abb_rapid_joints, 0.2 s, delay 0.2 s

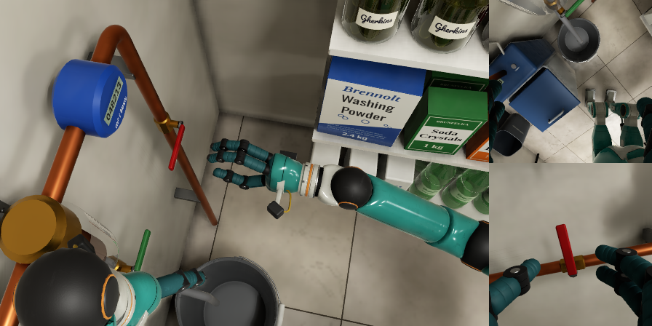R joints 77 13 -19 88 29 -31 7, 708 119 831, 71 70 -1, 12 -11 99, 54, tips 0 -39 145, 12 32 147, -12 33 147. L joints 166 81 -97 78 -63 115 -56, 518 319 1033, 0 0 -100, 0 -100 0, 126, tips 0 75 145, 12 -74 147, -12 -74 147. Torso joints 245. Camera 406 205 1636, 32 -14 -94, -54 -84 -6
T_ROB_R: MoveAbsJ [77.0,12.8,-19.1,88.5,28.9,-31.0,7.0], vmax, fine, tool0;
T_ROB_R: g_MoveTo 54.1;
T_ROB_R: Set_thumb [0.0,-38.6,145.4];
T_ROB_R: Set_index [11.5,32.1,147.0];
T_ROB_R: Set_middle [-11.5,33.1,146.9];
T_ROB_L: MoveAbsJ [165.6,80.5,-97.1,78.3,-63.3,115.2,-55.7], vmax, fine, tool0;
T_ROB_L: g_MoveTo 126.1;
T_ROB_L: Set_thumb [0.0,75.1,145.4];
T_ROB_L: Set_index [11.5,-74.1,146.5];
T_ROB_L: Set_middle [-11.5,-74.1,146.5];
Set_torso [244.5];

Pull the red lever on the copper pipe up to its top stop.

T_ROB_R: MoveAbsJ [75.2,13.5,-18.9,91.6,28.8,-32.2,7.4], vmax, fine, tool0;
T_ROB_R: g_MoveTo 56.0;
T_ROB_R: Set_thumb [0.0,-37.8,145.2];
T_ROB_R: Set_index [11.5,35.4,147.1];
T_ROB_R: Set_middle [-11.5,35.9,146.9];
